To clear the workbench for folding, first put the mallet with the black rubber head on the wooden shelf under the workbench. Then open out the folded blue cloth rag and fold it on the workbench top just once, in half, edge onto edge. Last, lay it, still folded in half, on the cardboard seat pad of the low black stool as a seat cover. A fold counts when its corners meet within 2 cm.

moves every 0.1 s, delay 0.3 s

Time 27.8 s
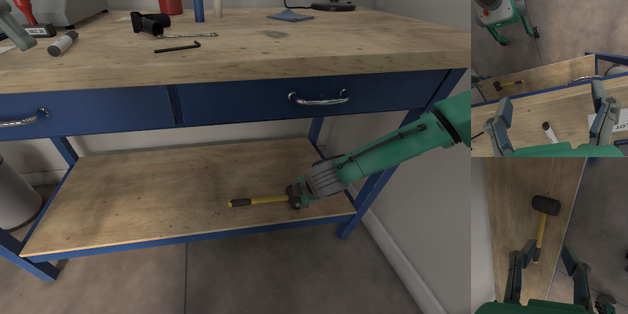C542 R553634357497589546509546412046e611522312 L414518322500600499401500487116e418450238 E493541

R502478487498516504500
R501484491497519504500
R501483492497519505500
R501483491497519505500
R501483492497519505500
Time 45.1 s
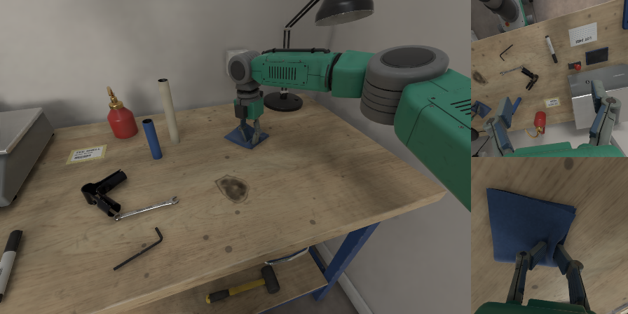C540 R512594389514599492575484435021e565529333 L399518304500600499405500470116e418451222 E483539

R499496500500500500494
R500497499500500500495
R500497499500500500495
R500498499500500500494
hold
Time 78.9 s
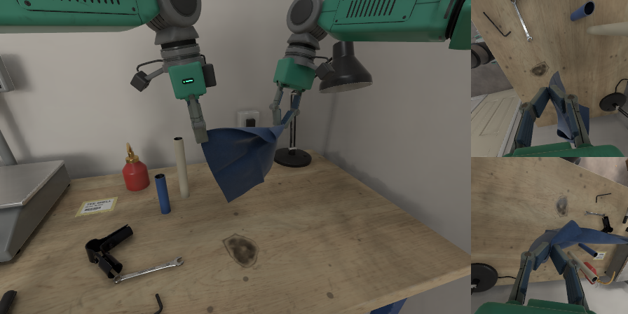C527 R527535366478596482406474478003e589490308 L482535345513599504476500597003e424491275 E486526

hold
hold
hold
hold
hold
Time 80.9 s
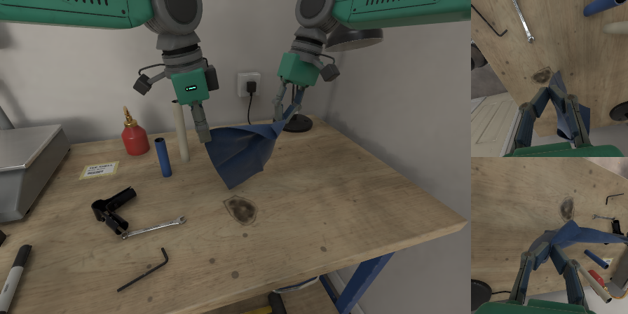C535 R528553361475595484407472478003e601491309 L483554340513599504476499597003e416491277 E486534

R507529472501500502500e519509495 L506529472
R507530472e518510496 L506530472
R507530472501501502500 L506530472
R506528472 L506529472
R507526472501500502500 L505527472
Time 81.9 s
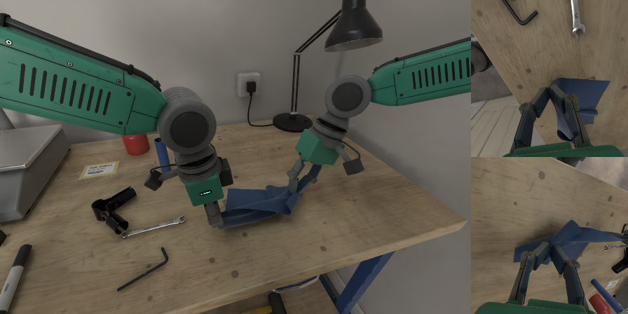C535 R535583334468594488408466478003e619498302 L490584313513599504476500597003e415491277 E486534

R505513479e509507498 L505515478
R504511481 L504511481
R504509483 L503509484
R502504489 L501505490
R500500495 L500501494
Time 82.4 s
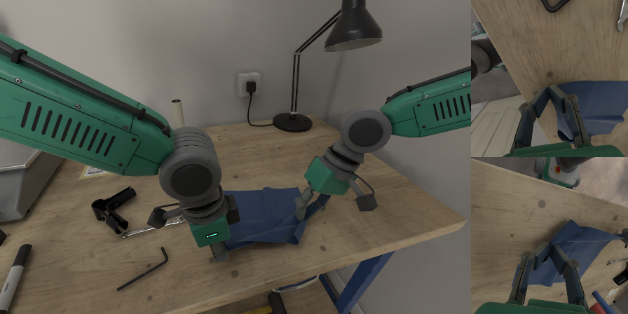C535 R538593324466594489409465479003e624500300 L493593302513599504476500597003e419490277 E486534

hold
hold
hold
hold
R499499499
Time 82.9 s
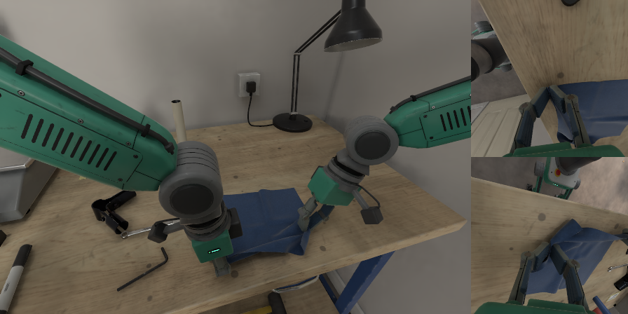C535 R538594321466594489409465479003e624500300 L493595300513599504476500597003e421489277 E486534

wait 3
R499498498501500500514
R499498498501500500506
R499499499500500500500
R499499499
hold
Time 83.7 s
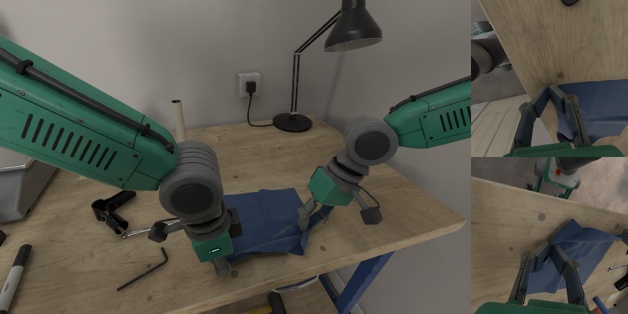C535 R538594321466594490409465479003e624500300 L493595300513599504476500597003e421489277 E486534

hold
R501498499501500496509
R504499500503500489500
R505500500505500482517
R505501500506500480500e458472509
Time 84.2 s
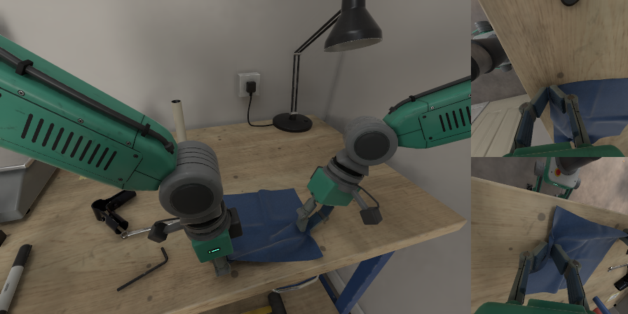C535 R538594321468594490408466479009e623499300 L493595300513599504476500597003e421489277 E486534

R504500500504500484500
R503499500502500492500
hold
hold
hold
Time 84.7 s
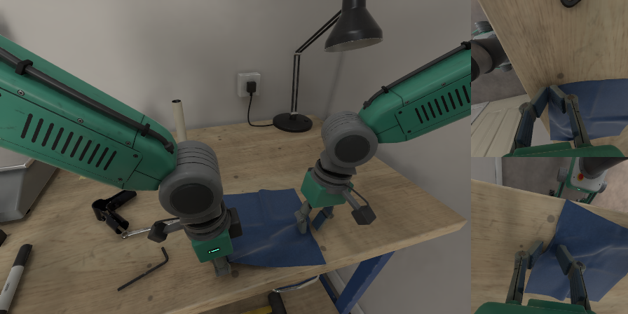C535 R541595322493600496403492477026e609488303 L493595300513599504476500597003e421489277 E486534

hold
L499499499
hold
R499497498500499499503 L499499499500500500527
R499488498501493497500
R499478498502486496505
R499476496502482496500
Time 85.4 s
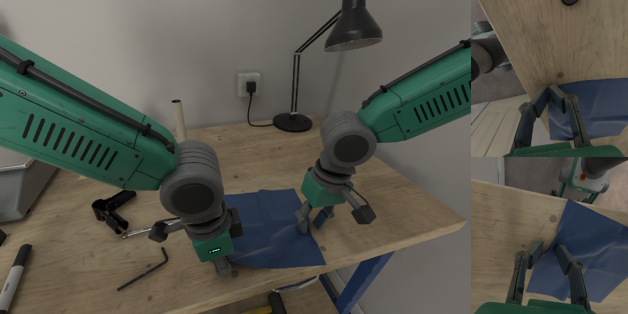C535 R542595322493600496403492477026e608488303 L493595300513599504476500597003e421489277 E486534

R499481493501481497500 L499497498
R499488492500481498500e505502499 L499490499500504503500
R499492492500481499500e506505501 L499481500499507505500
R499495491500481500500e506506501 L500477501499509507500
R498495489500481500500e505505500 L499476501499509507500
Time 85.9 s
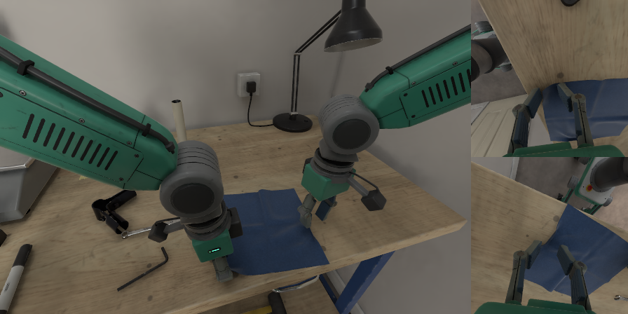C535 R542586321499600498412498452031e609484300 L493595300513599503476500597030e421489277 E486534

R498496489500480500500 L498477500499510507500
R498495489500480500500 L498477500499509506500
R498496489500481500500 L499485499499506504500
R498496489500481500500
R497496489500481500500
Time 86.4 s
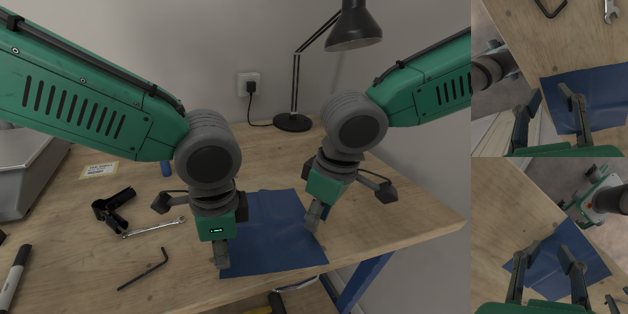C535 R541584317500600498434499425031e611486299 L493583301501600500492500600030e422486275 E486534

R497495489500481500500e504505502
R498495489500481500500e505505502
R499495489500481500500e504505501
R499496489500481500500e503504501
R498496488500481500500e503504501
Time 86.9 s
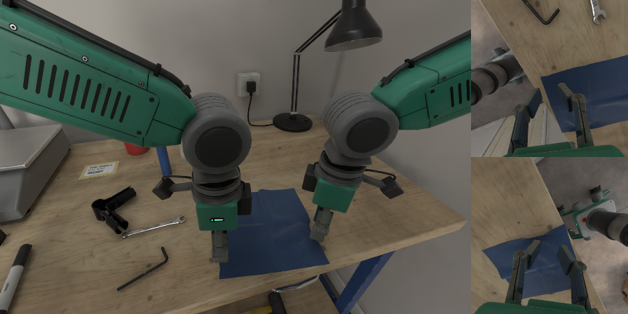C535 R540583312501600498463499407031e613487299 L493581301499600500496500600030e422486275 E486534

R498495489500481500500e502503500
R498496489500482500500e502503501
R498496493500488500500e501503501
hold
R499498499
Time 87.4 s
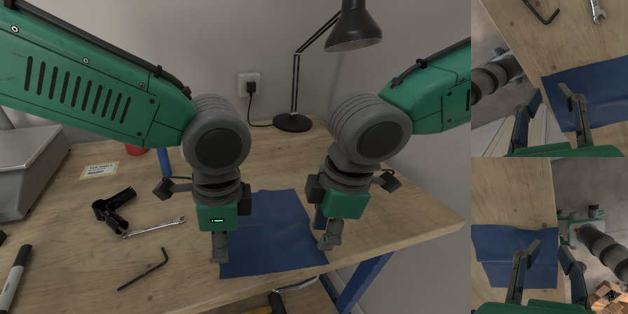C535 R540581307502600499496499400031e614488299 L493581301499600500496500600030e422486275 E486534

hold
R499500498 L499500499
R500509499498499500500 L501509497499499500500e503510507
R500519500496498499500 L502519495497497500500
R501525501495498499500 L503525494495497500500
R501524500496497499500 L504525494495497500500
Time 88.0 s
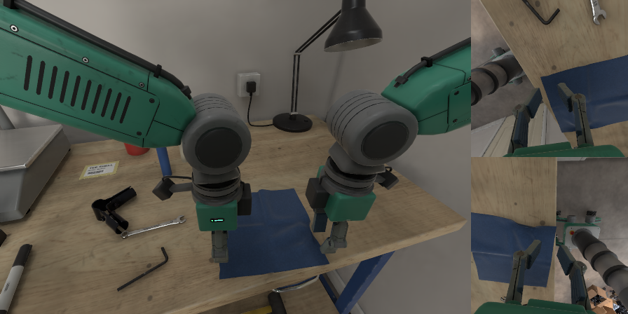C535 R539581306502600499503499400031e614489300 L493581301499600500495500600030e423487276 E486534

R501520499497498500500 L504521494496497500500
R501515499498498500500 L502517495497498500500
R500510499e500510507 L500511497
R499506498499500500500 L499507498500500499500
R499503498 L499503498
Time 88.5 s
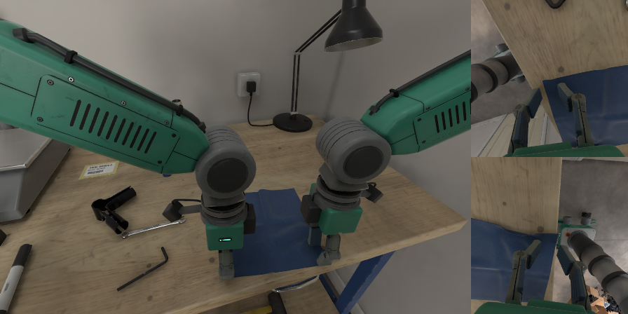C535 R540593306503600491507491401031e610494306 L495594299499600492490508599030e427494281 E486534

R499501499500500500500 L499501498
R499500501 L499501501
R499500503 L499501504
R499500505502500500500 L499500505502500500500
R499500505504500500500 L498500505504500501500
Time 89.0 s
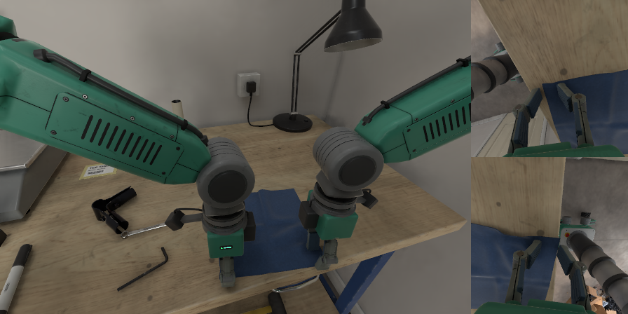C535 R540596307503600491508490401030e610496307 L495596299500600492490508599030e427495282 E486534

R499500504506500501500 L498500504506500501500e504497499
R499501503507500501494 L499501503506500500494
R499500502 L500501502504500500500
R499500503502500500490 L499500503502500500488
R499500503500500500490 L499500503
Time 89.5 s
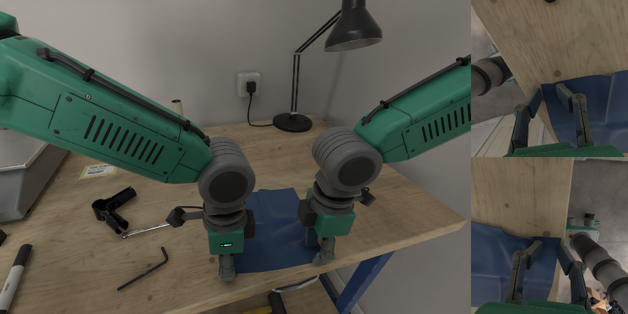C535 R540596309502600497508496400029e609494307 L494597301499600497490502599029e428494281 E486534

R499500503500500500490 L499500503500500500493
R499499503500500500490 L499500503
R499499503500500500490 L499499502500500500496
R499499502500500500493 L499499502
R499499502500500500494 L499499502500500500495
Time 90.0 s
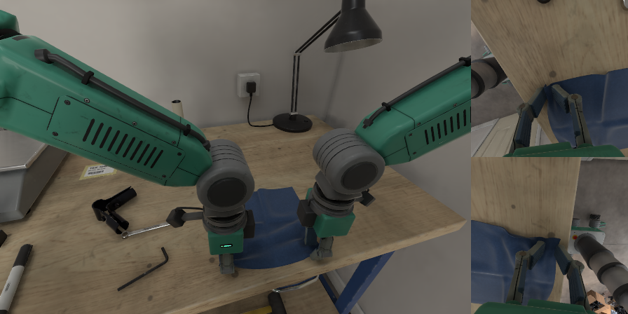C535 R540597311502600499508499400016e609494307 L494597303499600500490500599011e429494281 E486534

R500499502 L499500502
hold
R499499500 L498500500
hold
hold
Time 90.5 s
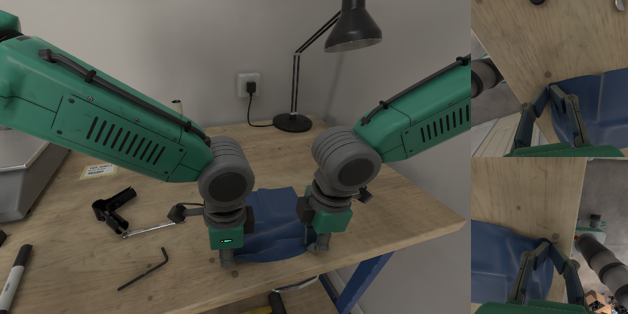C535 R540597312502600499508499400003e609494307 L494597305499600500490500599004e429494281 E486534

hold
hold
R499487505497500499500 L498488505497500500500
R498475511495500499500e509500495 L497477511495500499500
R497469517493500500500e509501495 L497470516493500499500
R497471520493500499500e504503499 L497471519492500499500
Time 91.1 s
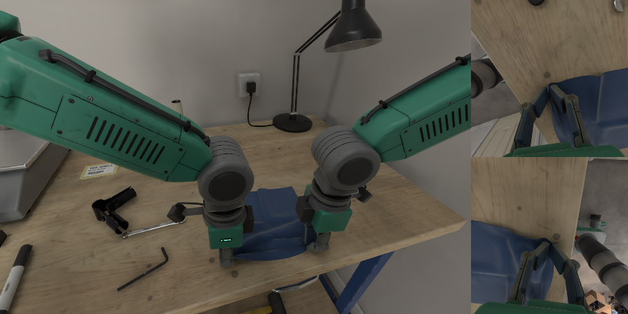C535 R540596313502600499508499400003e609494307 L494597305498600500490500599004e428494281 E486534

R497473525492500499500 L498473525491500499500
R497477529491500499500 L496477531491500499500
R496484532490500499500 L496484533490500499500
R496492532489500499500 L496492533490500499500
R496501532489500499500 L497501533490500499500
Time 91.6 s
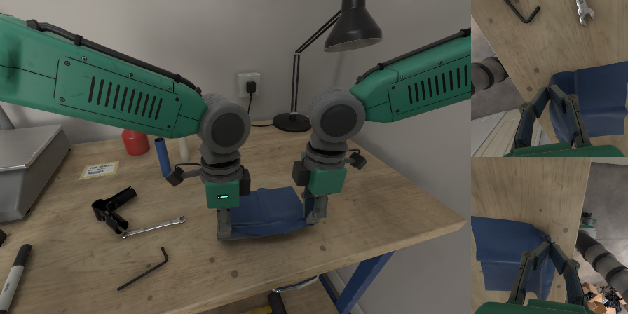C535 R539582324503599486508486401003e611495306 L493583316500599486490514599004e424499283 E486534

R496508532489500499500 L497508532490500499500
R497514529490500498500e477524522 L497514529490500500500
R497516525491500499500 L497517526491500500500
R498517519495500499500 L498517520494500500500
R498516514 L498517513
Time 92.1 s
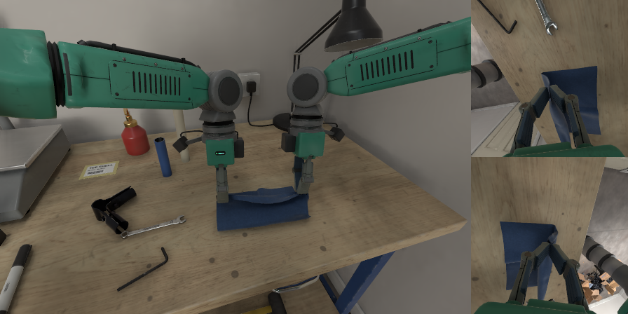C535 R537582340505594467507466406003e601502315 L491582333502595468490532594004e435515289 E486534

R498516509 L498517509
R498515507 L498516507
R498510504 L498510504501500500500
L499503500
R499498499
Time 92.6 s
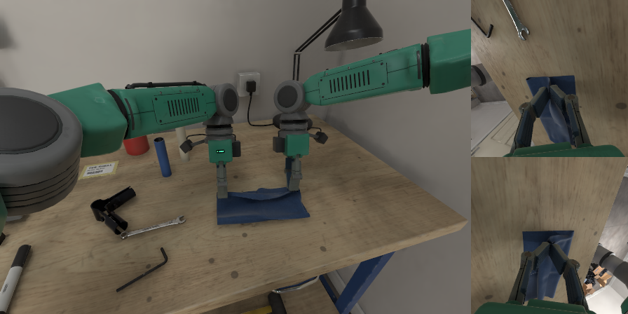C535 R536590348506592460507460409003e595508319 L491591341502592460490540591004e445528291 E486534

hold
hold
hold
L498499497
L498499496
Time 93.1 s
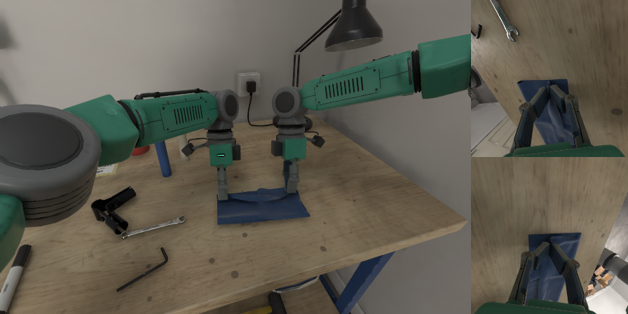C535 R536593350506592461507460408003e594509320 L491594343502592461490539592004e447531291 E486534

hold
L498498497
hold
hold
R499499501 L498499498
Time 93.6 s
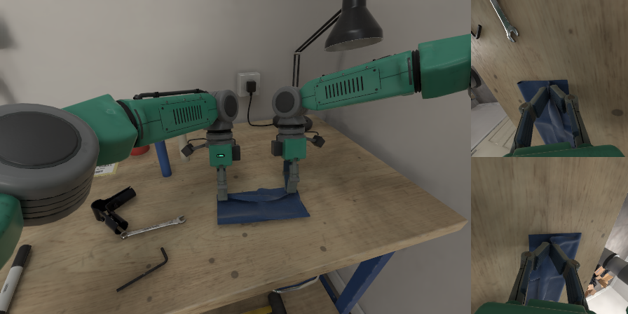C535 R536593350506592461507460408003e594509320 L490594343502592461490539592004e447530291 E486534

R499500504 L498500500
R498500506 L498501501
R498500506501500500507 L498501501501500500514
R499500505507500501500 L498500501508500501506
R499499504515500501514 L498499501515500502514e473476501
R499497503519500502500 L497497501519500502500
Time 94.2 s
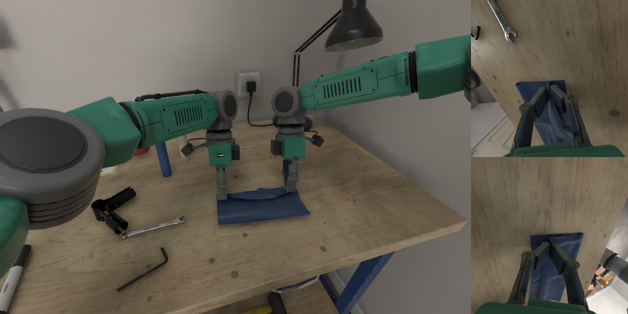C535 R536594352506592461507460408003e592510321 L490594344502592461490539592004e449532290 E486534

R498496503519500502522e513488491 L498497501519500501521
R499497504519500502500e512490492 L498496503519500501500
R499497504518500502500 L499496504517500501500
R499495504511500501500 L499495504511500501500
R499492504504500500500 L499493503
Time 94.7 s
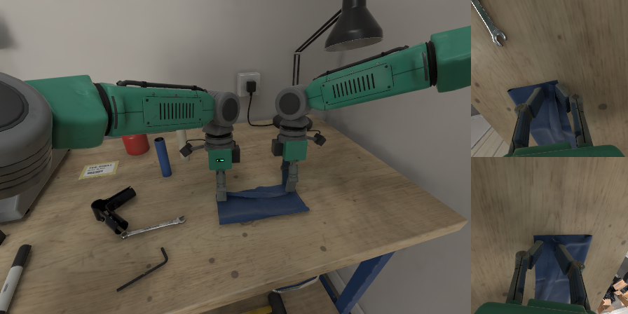C535 R535594355503599486508486401025e598504317 L490595347499599487490513599025e436517290 E486534

R499486502 L499486501
R499479496500500500504 L499479496500500499504
R500476486 L500475486
R502477477 L501477477
R502479473 L501479473
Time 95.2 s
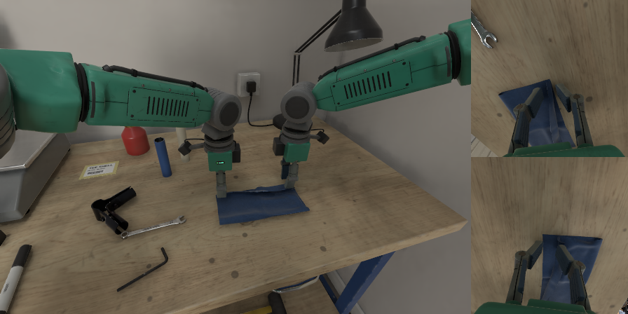C535 R535590357502600499508499400025e600499313 L490591348498600500490500599025e434511287 E486534

R502481474e512492490 L501482474e492485493
R501488483 L500488483e495493497
L500495493e500501500
R499499499 Le503504502
L499499499500500500503
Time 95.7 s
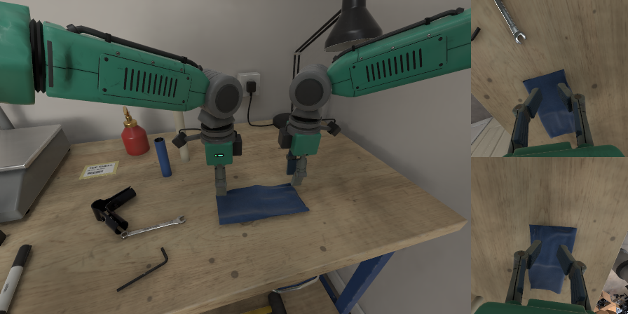C535 R536580347502600500508499400029e605493308 L490581338499600500490499599029e429500284 E486534

R499498499500500500503 L499498498500500500503
R499498498500500500503 L499498498500500500503
R499498499500500500503 L499499499500500500503
R500498499500500500503 L499499499500500500503
R500498499500500500503 L499499499500500500503
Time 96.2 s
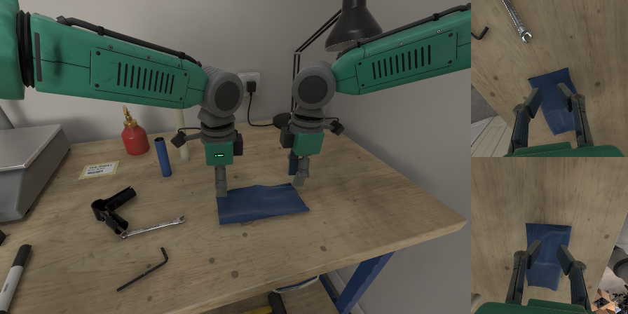C535 R536580346502600499508499400029e605493308 L490580338499600500490500599029e429500284 E486534

R500500497500499500503 L500499497500500500503
R500506489501496500503 L503503491500498500495
R501513480501493500503 L505507485500496500500
R502517474501492500495 L507510481500494500500
R502516475500492500500 L508510480500494500500
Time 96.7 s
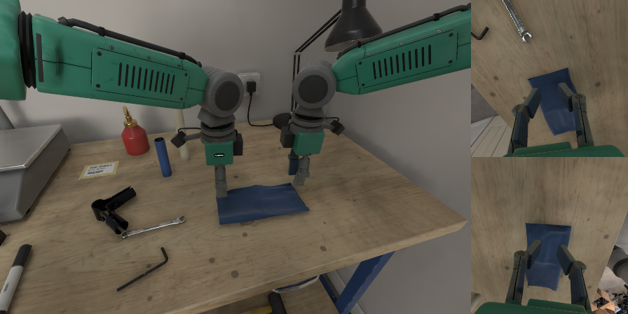C535 R536580346502600499508499400029e605494308 L490581338499600500490500599032e429500284 E486534

R501509484500495500500 L508511480500495500500
R500503493500498500505 L507510481500495500500
L504506488
Le500504502
hold
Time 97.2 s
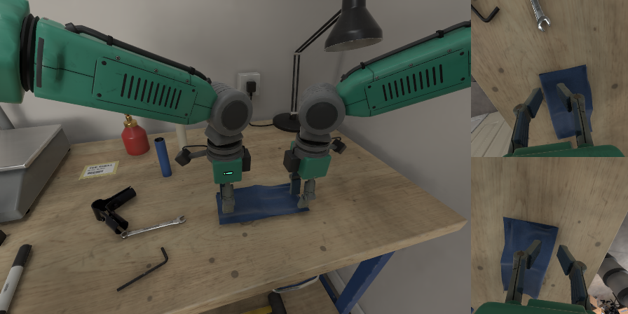C535 R537588336502600500520500402027e607494308 L495587328498600500480500598027e432498283 E486534

hold
L499498498
hold
hold
hold
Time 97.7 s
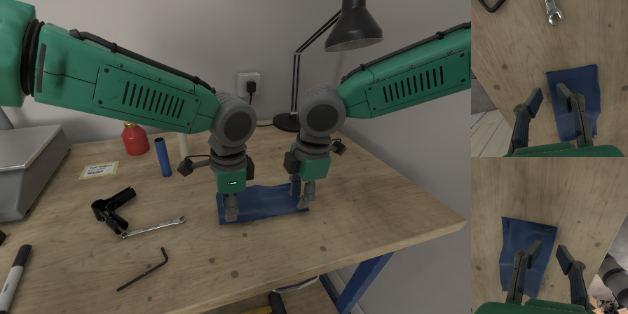C535 R537588336502600500520500402027e607494308 L495588326499600499478500598027e431498283 E486534

hold
hold
L500498499
L500498500
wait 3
R498499513496500499503e495511509
R496501527492500498496e487518517
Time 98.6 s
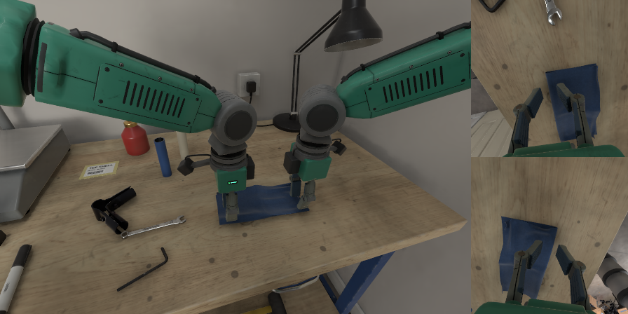C535 R537588336502600500520500402027e607494308 L495588327498600499478500598027e431498283 E486534

R495503536489500498500
R494503536490499498491
R494503532491499498500
R495505528492500498500
R497511518495500498500
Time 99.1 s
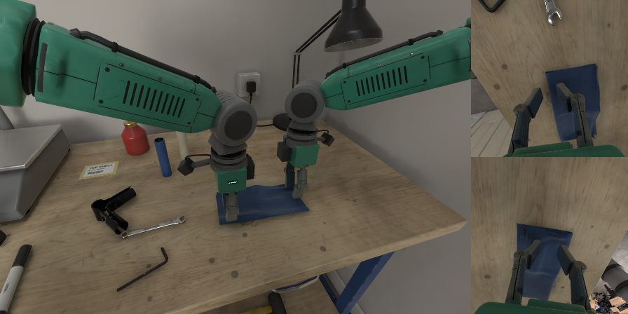C535 R536589349504599487520486403020e600501314 L495588327498600499478500598027e431498283 E486534

R498515508498500499500
R499513500
R500507498
hold
hold
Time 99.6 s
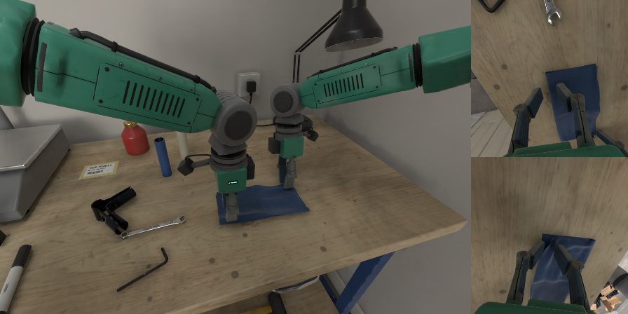C535 R534595358507597478520477405020e592507319 L496588327498600499478500598027e432498282 E486534

hold
R500501499500500500496
hold
R500500498
hold
R500500498500500500496
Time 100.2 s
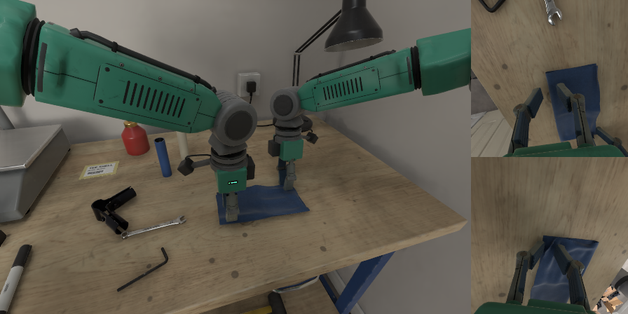C535 R534596358506597479520478405020e592508320 L496588327498600499478500598027e432498283 E486534

hold
R499499500500500500497
R499500501
R499499501500500500497
R499499501
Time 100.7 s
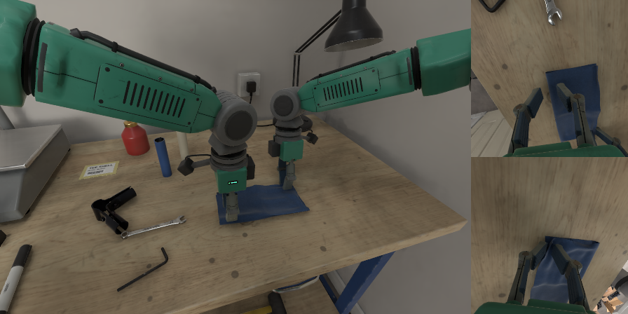C535 R534596358506598479520478405009e592508320 L496588327498600499478500598027e432498283 E486534

R499499501
R499499501
R499499501
hold
R499498500500500500508
